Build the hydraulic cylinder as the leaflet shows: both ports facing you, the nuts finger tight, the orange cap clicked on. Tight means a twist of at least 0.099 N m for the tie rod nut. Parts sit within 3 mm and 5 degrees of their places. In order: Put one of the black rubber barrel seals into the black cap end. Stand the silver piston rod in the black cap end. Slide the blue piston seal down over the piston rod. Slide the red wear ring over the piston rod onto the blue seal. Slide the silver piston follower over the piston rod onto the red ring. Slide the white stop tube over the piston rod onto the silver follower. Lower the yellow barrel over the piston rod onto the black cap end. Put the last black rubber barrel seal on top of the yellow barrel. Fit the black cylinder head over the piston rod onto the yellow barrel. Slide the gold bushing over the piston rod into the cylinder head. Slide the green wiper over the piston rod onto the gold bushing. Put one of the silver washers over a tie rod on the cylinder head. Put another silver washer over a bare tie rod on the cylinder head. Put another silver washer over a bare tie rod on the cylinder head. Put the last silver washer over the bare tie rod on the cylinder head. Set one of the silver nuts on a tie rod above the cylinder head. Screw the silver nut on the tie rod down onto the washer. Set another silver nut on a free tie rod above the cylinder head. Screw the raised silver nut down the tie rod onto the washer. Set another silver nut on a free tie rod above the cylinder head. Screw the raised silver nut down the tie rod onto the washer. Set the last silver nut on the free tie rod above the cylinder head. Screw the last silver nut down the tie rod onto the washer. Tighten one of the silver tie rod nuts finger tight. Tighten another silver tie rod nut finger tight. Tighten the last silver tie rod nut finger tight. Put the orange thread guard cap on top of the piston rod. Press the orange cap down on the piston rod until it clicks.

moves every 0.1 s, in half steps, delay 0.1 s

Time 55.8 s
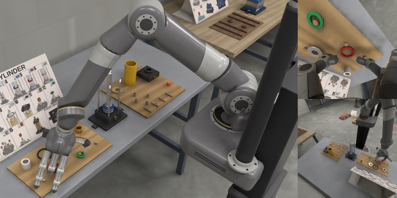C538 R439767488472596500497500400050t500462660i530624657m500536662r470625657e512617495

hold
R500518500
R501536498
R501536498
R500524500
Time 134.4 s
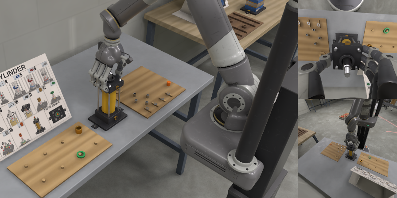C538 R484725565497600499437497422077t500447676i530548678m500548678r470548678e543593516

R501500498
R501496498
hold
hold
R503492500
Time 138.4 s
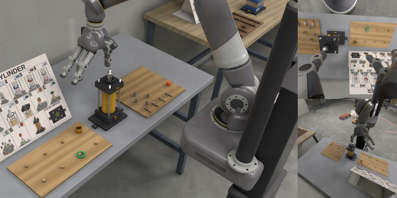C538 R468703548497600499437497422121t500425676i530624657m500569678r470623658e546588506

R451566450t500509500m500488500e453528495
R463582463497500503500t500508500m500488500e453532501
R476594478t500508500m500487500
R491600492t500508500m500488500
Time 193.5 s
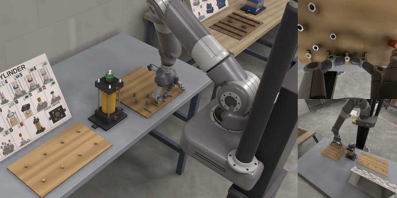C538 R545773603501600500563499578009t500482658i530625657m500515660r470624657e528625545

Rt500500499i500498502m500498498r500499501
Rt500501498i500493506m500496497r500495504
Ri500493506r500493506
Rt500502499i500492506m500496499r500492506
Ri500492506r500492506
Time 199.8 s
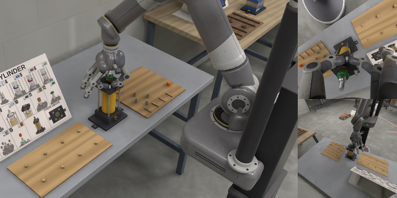C538 R485725554500600501405500468011t500481657i530600674m500515660r470600674e541591505

Ri500519488r500519488
Rt500499501i500516489r500516489
Ri500510492r500510492
Ri500505495r500505495
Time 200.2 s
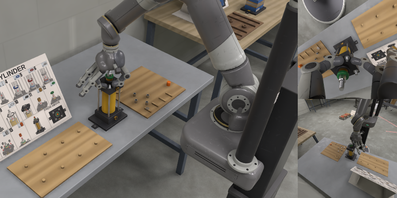C538 R485725554500600501405500468018t500478657i530619662m500519660r470619662e541591505

Ri500503497r500503497
hold
hold
R500482500500502500500
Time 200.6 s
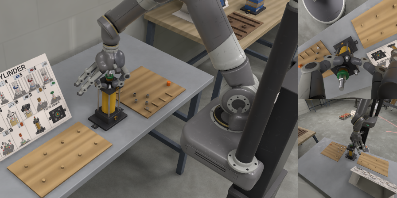C538 R485725554500600501405500468018t500478658i530624657m500519660r470624657e541591505

R502462501500508500500
R502438501500520500500
R505424504500534500500
R520432514500548500500
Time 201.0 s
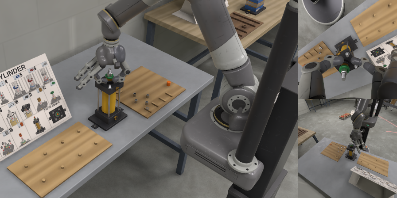C538 R485717555500600501403500475018t500478658i530624657m500520660r470624657e545588503

R538454523498556499500
R552478534498558499500
R563496540500560500500
R569506542500560500500
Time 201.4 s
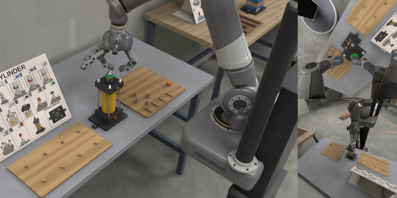C538 R492706559500600501401500516018t500478658i530624657m500520660r470624657e552584501

R572510545500558500500
R572516548500558500500
R572518548500558500500e498504509
R567522544500558500500
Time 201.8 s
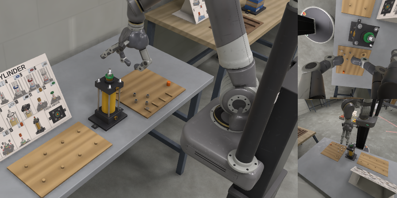C538 R508708570500600501419499559018t500478658i530624657m500520660r470624657e556583503

R559530538500558500500
R552540534501558498500
R544550528501558498500
R532562521500558500500
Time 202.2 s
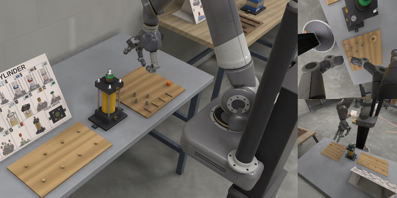C538 R521715579501600501454500589018t500478658i530624657m500520660r470624657e552586507

R524572514502558501500m500501501
R514584508503558500500
R506594502503558500500
R500598500502558501500e431558529
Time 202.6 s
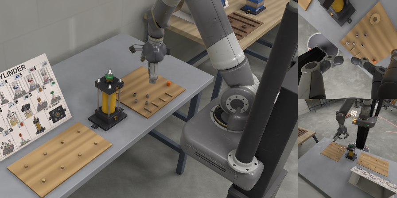C538 R527732582501600500499500600019t500478658i530624657m500520660r470624657e541593513

R502600501502558501500e434564531
R500598500503556500500
R500592497502552501500
R498570499502540501500
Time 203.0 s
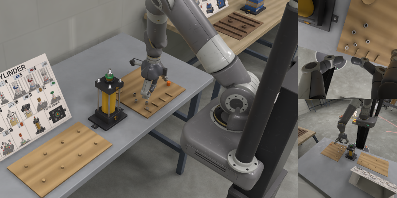C538 R527754583502600500543499590019t500478658i530624657m500520660r470624657e526608520

R498548499502526501500
R498524499502512501500
R498510499502504501500
hold
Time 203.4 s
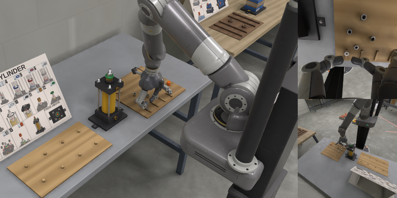C538 R527766583502600500562499578019t500478658i530624657m500520660r470624657e520616524

hold
hold
hold
hold
R500516500
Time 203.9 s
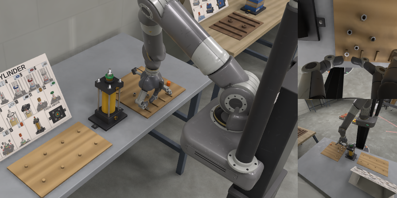C538 R527766583502600500563499578019t500478658i530624657m500520660r470624657e521616524

R501532498
R503532500
R500522500
R500510500
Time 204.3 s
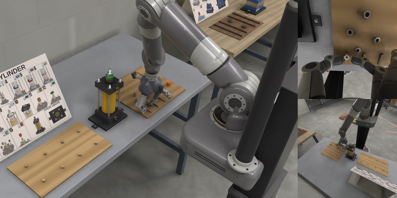C538 R528772583502600500563499578019t500478658i530624657m500520660r470624657e520620527

hold
hold
Rt500505500m500495500
hold
Rt500505500m500494500
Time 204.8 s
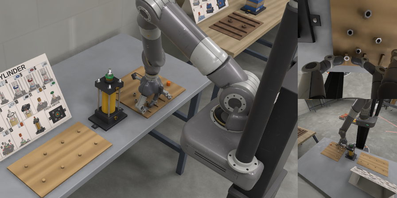C538 R527773583502600500563499578017t500478658i530624657m500519661r470624657e519620528

Rt500504500m500494500
Rt500503500m500494500
Rt500499499m500499499
Rt500500498i500498502m500497497r500498502
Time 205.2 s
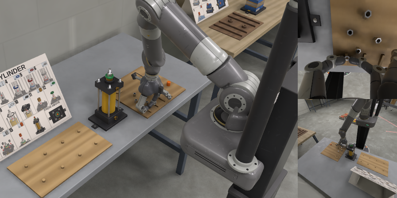C538 R527772583502600500563499578007t500483658i530624657m500513661r470624657e519620528

Rt500502498i500494505m500496497r500493506
Ri500493506r500493506
Ri500492506r500492506
Ri500492506r500492506
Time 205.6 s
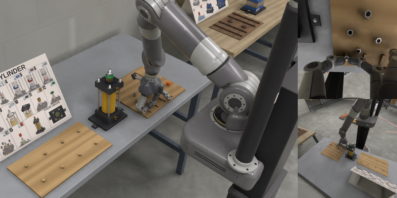C538 R527773583502600500563499578005t500483657i530619661m500512659r470619662e519620528

Ri500492506r500492506
Ri500492505r500492505
R498498499i500492505r500492505
R498482499500496500500t500503499i500493504r500492505
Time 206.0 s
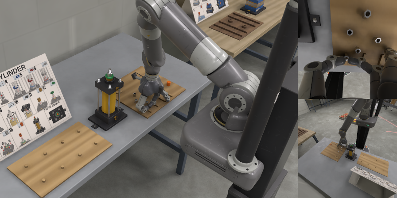C538 R528772583502600500563499578005t500483657i530610668m500511659r470613666e519620528

R497462500499488502500i500493504r500492505
R499438502499474502500r500492505
R497420500500460500500
R486416499500450500500
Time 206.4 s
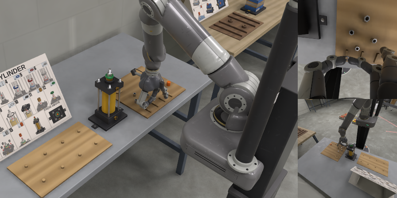C538 R527764583501600501554499584005t500484658i530602673m500512659r470604672e523614525

R473420496498444499500
R464426497498440499500
R457432496498442499500
R453436495498442499500e520474472
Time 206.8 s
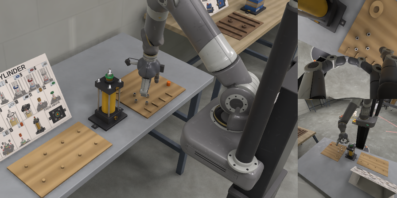C538 R522746582500600501515499599004t500484657i530601673m500512659r470601674e531601517

R451440494498442499500
R450440495498442499500
R450440495498442499500
R451442494498442499500
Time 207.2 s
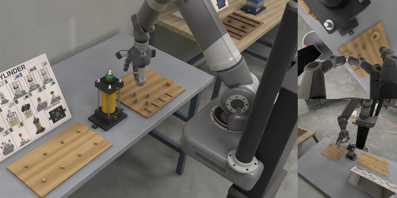C538 R511732581501600501469499595004t500484657i530601673m500512659r470601674e537595512

R450442495500442500500
R448442494500442500500
R449442493498442499500
R451444494498442499500
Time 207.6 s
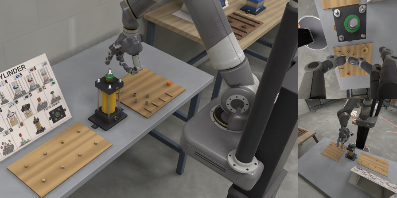C538 R500719579500600502430499572004t500484657i530601673m500512659r470601674e542592510

R453450495500444500500
R457462496500444500500
R463476495498442499500
R465496495498442499500
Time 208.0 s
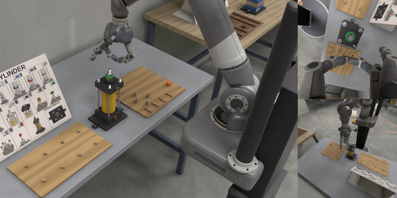C538 R490708578500600502406500534004t500484657i530601673m500512659r470601674e544590511

R470516496500442500500e484514510
R477540497500444500500
R484558497500448500500
R493556499499462502500
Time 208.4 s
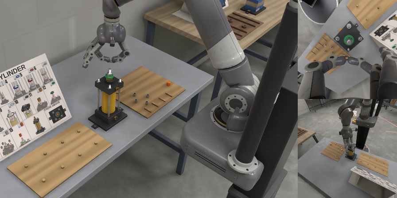C538 R483711577501600501401501489004t500484657i530601673m500512659r470601674e541593514

R498542499499476502500
R503524500502488501500
R502508501502496501500
R500502500
